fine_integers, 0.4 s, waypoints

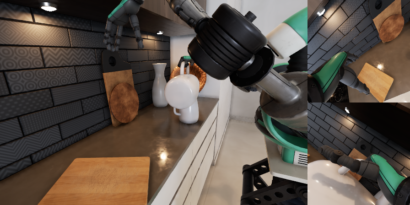R 532 -191 378, 53 27 -81, 77 26 59, 7, tips 122 16 48, 24 38 64, 5 38 67, -9 32 52, -30 27 52. L 538 261 508, 0 0 -100, -100 0 0, 96, tips 15 12 123, 21 -106 124, 4 -106 125, -13 -107 122, -28 -104 102. Camera 174 688 467, 51 -81 -28, -85 -52 -4
53219,-19069,37796,15632,22454,7940,682,12191,1587,4753,2366,3753,6382,470,3786,6699,-881,3178,5178,-2997,2707,5214,53821,26123,50802,22198,-22186,-26,9600,1506,1202,12308,2108,-10565,12424,400,-10618,12530,-1252,-10692,12153,-2812,-10436,10222

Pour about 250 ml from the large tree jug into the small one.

52887,-19152,38413,15851,22568,8059,993,12189,1584,4757,2350,4022,6060,488,4056,6107,-902,3322,5286,-2995,2704,5182,53589,26183,50890,22201,-22196,3,9600,1506,1202,12308,2108,-10565,12424,400,-10618,12530,-1252,-10692,12153,-2812,-10436,10222
